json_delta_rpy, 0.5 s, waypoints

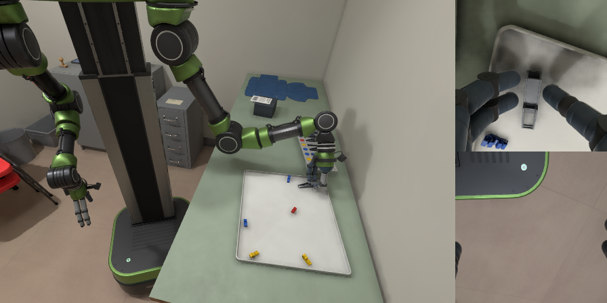R 116 -214 652, 15 3 -99, 98 9 15, 126, tips 0 -75 146, 12 74 147, -12 74 147. L 341 678 849, -5 0 -100, 99 -15 -5, 21, tips 0 19 145, 12 -18 147, -12 -19 147. Base. Camera 860 175 1476, -76 22 -62, 25 97 3

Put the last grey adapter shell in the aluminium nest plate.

{"right": {"position": {"x": -0.1, "y": -0.2, "z": -0.1}, "thumb": {"thumb_x": 0.0, "thumb_y": 0.1, "thumb_z": 0.1}, "index": {"index_x": 0.0, "index_y": -0.2, "index_z": 0.1}, "middle": {"middle_x": 0.0, "middle_y": -0.2, "middle_z": 0.1}}, "left": {"position": {"x": 0.1, "y": 0.0, "z": -5.3}, "rotation": {"roll": 0.1, "pitch": 0.0, "yaw": 0.0}, "grip": 0.15, "thumb": {"thumb_x": 0.0, "thumb_y": -1.9, "thumb_z": 0.0}, "index": {"index_x": 0.0, "index_y": 2.6, "index_z": 0.0}, "middle": {"middle_x": 0.0, "middle_y": 2.6, "middle_z": 0.0}}, "base": {"forward": 0.1, "left": -0.1, "turn_left": 0.0}}
